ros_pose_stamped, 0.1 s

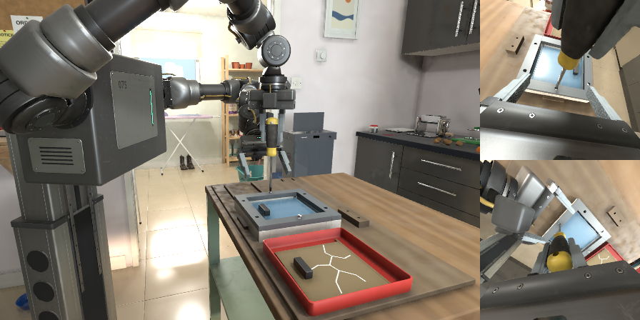R 467 56 1105, 1 -1 -100, 99 -17 1, 32. L 459 73 1007, 32 -72 -62, -91 -40 0, 110. Base. Camera 474 -670 1216, -12 97 -23, 99 12 0
right_pose: {position: {x: 0.4675, y: 0.0564, z: 1.1049}, orientation: {x: 0.764, y: 0.645, z: 0.001, w: 0.005}}
right_gripper: {position: 0.0324}
left_pose: {position: {x: 0.4590, y: 0.0734, z: 1.0068}, orientation: {x: 0.754, y: -0.491, z: 0.365, w: 0.238}}
left_gripper: {position: 0.1098}
base: {forward: 0.0000, left: 0.0000, turn_left: 0.000}

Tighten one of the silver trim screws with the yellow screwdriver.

right_pose: {position: {x: 0.4665, y: 0.0576, z: 1.1018}, orientation: {x: 0.911, y: 0.413, z: 0.000, w: 0.000}}
right_gripper: {position: 0.0003}
left_pose: {position: {x: 0.4594, y: 0.0737, z: 1.0067}, orientation: {x: 0.754, y: -0.491, z: 0.365, w: 0.238}}
